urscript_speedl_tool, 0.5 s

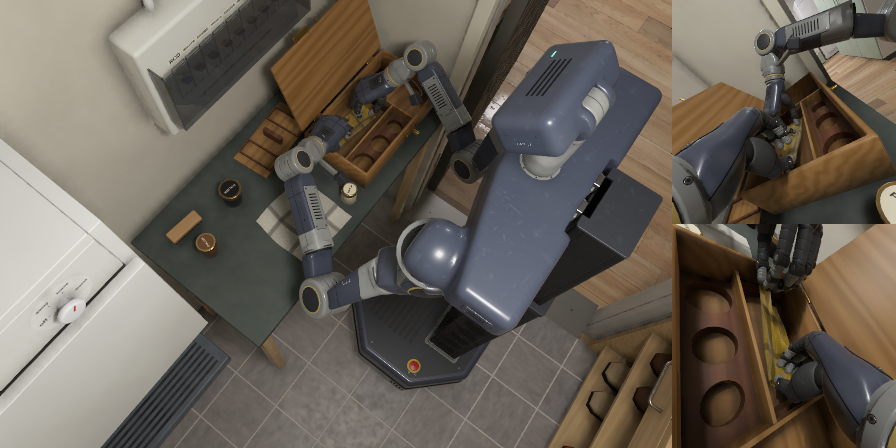R 127 1247 823, -3 100 0, -98 -3 -18, 11, tips 16 37 122, 22 63 125, 4 61 125, -13 62 122, -27 64 109. L 53 1188 700, 22 91 35, -50 41 -76, 16, tips 15 -31 125, 21 -62 125, 4 -62 125, -13 -63 121, -27 -65 109. Base. Camera 2120, 3 93 36, 100 -3 0

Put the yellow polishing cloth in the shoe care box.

speedl(in_tool([0.000, 0.000, 0.000, 0.00, 0.00, 0.00]), a=5) # right
rq_move(213) # right
set_thumb([0.000, 0.000, 0.000]) # right
set_index([0.000, 0.000, 0.000]) # right
set_middle([0.000, 0.000, 0.000]) # right
set_ring([0.000, 0.000, 0.000]) # right
set_little([0.000, 0.000, 0.000]) # right
speedl(in_tool([0.000, -0.004, -0.020, 0.21, 0.01, 0.01]), a=5) # left
rq_move(188) # left
set_thumb([0.000, 0.000, 0.000]) # left
set_index([0.000, 0.000, 0.000]) # left
set_middle([0.000, 0.000, 0.000]) # left
set_ring([0.000, 0.000, 0.000]) # left
set_little([0.000, 0.000, 0.000]) # left
set_base([0.000, 0.000, 0.000])
